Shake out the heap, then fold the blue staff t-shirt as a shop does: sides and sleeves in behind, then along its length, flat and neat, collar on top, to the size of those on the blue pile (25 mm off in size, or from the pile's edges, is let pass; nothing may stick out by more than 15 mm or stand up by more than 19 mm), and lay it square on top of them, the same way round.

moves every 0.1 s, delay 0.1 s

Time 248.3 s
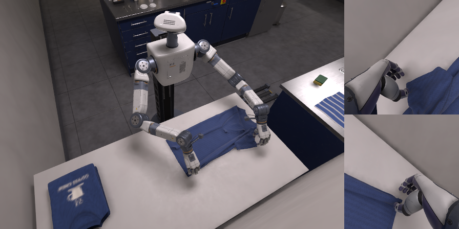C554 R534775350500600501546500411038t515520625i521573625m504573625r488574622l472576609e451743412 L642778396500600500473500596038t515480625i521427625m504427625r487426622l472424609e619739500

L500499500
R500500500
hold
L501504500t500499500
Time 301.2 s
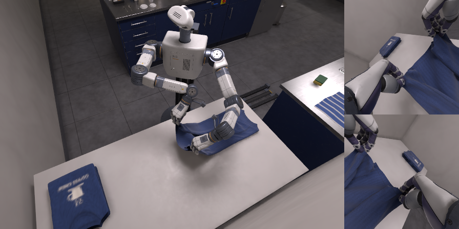C554 R512746410495600495432493427000t513547621i520558626m504557625r487550622l472552609e453687455 L536746367493600499599507515000t518449620i519442626m504449623r487450622l472448609e598729435

R487515494 L488515491500500498500
R487516494502500499500 L488516491500500497500
R486517494501501498500 L488517491500500497500
R486519495502501498500 L488519491500500497500
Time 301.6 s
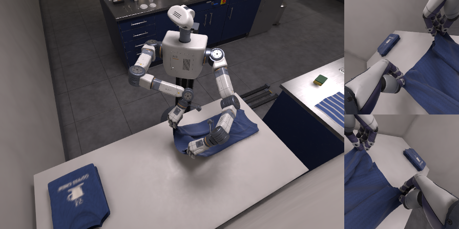C554 R507752408497600497431496427000t513547621i520558626m504557625r487550622l472552609e449690455 L532752363496600500599504515000t518449620i519442626m504449623r487450622l472448609e592728433

R486520495502500498500 L488520491
R487520495i499476489 L489520491500500498500
R488521495 L490521491
R489522496 L490522491
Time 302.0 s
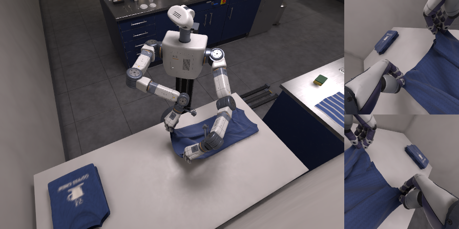C554 R502760406499600500431499428000t513547621i521558626m504557625r487550622l472552609e444695456 L527760360499600501599501515000t518449620i519442626m504449623r487450622l472448609e585728432

R489524496 L492524492
R490524496 L492524492
R491524497 L492523493
R492523497 L493522494
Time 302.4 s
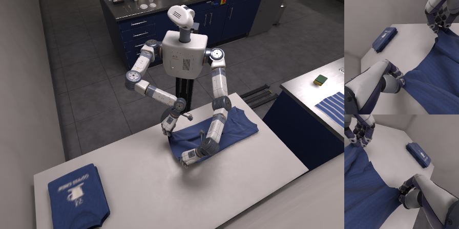C554 R498768404500600500431499427000t514547621i522557626m504557626r487550622l472552609e442700456 L524768357500600501599500515000t518449620i519442626m504449623r487450622l472448609e578727431

R493522497 L493522496
R495522495 L493523499
R497522494 L493522501
R499520493 L494521502
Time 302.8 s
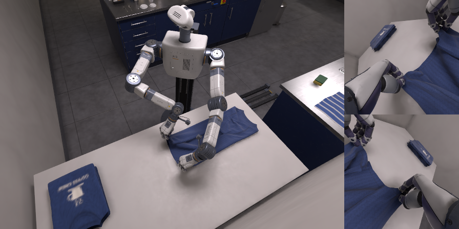C554 R495778403500600500431500428000t514547621i522557626m504557626r487550622l472552609e441706457 L521778355500600501599500515000t518449620i519442626m504449623r487450622l472448609e571727431

R500518494 L495519503
R501516494 L496517505
R502515495 L497515506
R503513494 L498513506
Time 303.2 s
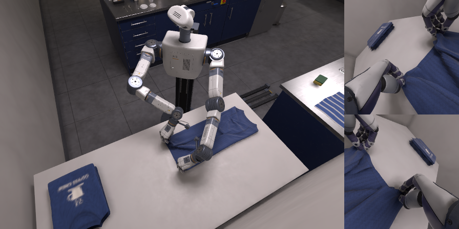C554 R495786400500600500431500428000t514547621i522557626m504557626r487550622l472552609e443711456 L519786356500600500599500515000t518449620i519442626m504449623r487450622l472448609e569729432

R503510496 L499509504
L499504502
hold
hold
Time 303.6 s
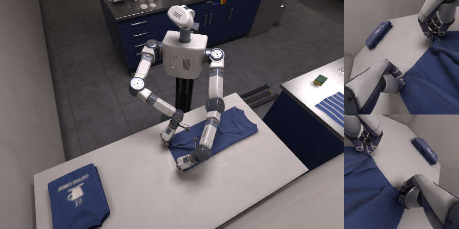C554 R496790398499600500431499428000t514547621i522557626m504557626r487550622l472552609e445713456 L518790357500600501599500515000t518449620i519442626m504449623r487450622l472448609e570732433

hold
R499500499501500499500t506525487i497479491m500490495l500501500 L500501500t502480489i501522491m500505498
Rt504511495i498488495m500494497r500504500l500504500 Lt500494497i501514495m500499500r500496500l500496500
R499501500501500498500t502495501i498498498m500499499r500507500l500506500 L499501500t498510503i501504498m500494502r500493500l500495500
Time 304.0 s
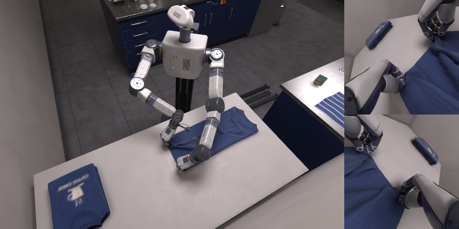C554 R495790398500600500431500427000t514547621i524557626m504557626r487550622l472552609e445713456 L518790358500600500599500515000t518449620i519441626m504449623r487449622l472447609e570732433

R499501500501500498500t501486503i498504499m501503500r500511500l500509500 Lt497518504i501498499m500491502r500490500l500492500
R498500500502500499500t502485503i498504499m500504499r500507500l500506500 L499500500t497519504i502497499m500490502l500494500
R498500499502500499500t502485502i498507500m500506500r500506500l500507500 L499500500499499500500t498516502i502495500m500493501r500494500l500493500
R499500499502500498500t500494500i499504500l500505500 Lt500507500i501496500r500496500l500494500
